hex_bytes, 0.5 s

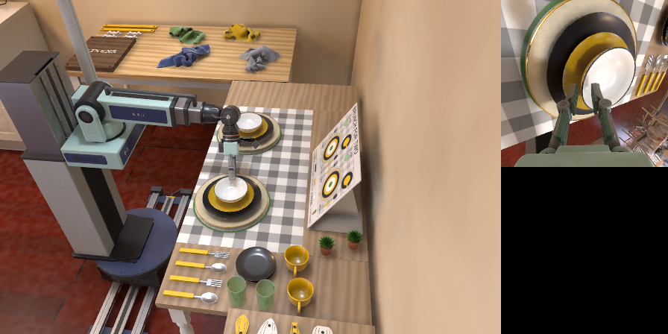R -117 1100 1138, -2 88 -47, -4 -47 -88, 22. Camera 1181, -3 68 73, 100 4 0

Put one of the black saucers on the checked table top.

9FDC0F7B06AB734900CD5
